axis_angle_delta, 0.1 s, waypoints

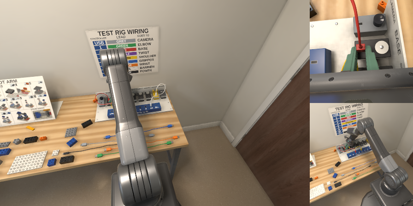R 716 153 58, 1 62 -78, 100 -1 0, 16. Base. Head -12 44. Camera -87 -16 755, 70 -15 -70, -21 -98 0

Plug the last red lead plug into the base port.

position: 0.0 0.0 0.0; rotation: -0.95 0.26 -0.16 1.0; gripper: 2.5
base: 0.1 -0.1 0.0
head: 0.1 -0.1
